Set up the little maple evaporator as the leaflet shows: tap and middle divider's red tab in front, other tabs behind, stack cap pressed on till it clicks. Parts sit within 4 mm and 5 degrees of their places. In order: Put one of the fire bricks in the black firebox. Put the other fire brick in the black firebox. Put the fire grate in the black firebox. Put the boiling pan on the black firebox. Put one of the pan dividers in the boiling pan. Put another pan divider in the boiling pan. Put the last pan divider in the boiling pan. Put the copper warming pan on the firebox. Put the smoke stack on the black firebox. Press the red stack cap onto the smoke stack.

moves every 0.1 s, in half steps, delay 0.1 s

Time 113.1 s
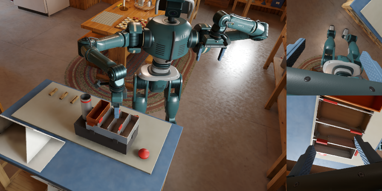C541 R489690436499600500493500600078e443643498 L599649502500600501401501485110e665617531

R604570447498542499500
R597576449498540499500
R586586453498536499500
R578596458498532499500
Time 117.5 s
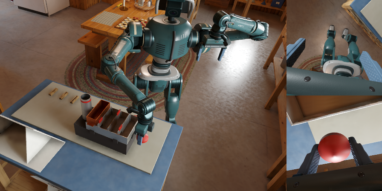C541 R518714421499600500538500593057e473654480 L599649502500600501401501485110e665617531

R423404536
R412414542
R403432547
R396442553
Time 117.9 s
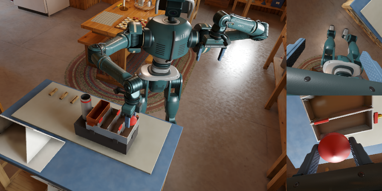C541 R501694429499600500538500593057e457645487 L599649502500600501401500485110e665617531

R392454557
R387462559
R382472560
R377478562
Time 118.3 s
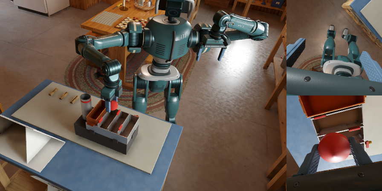C541 R478685441499600500538500593057e439643502 L599649502500600501401500485110e665617531

R378486560
R384494556
R407504547
R437514534
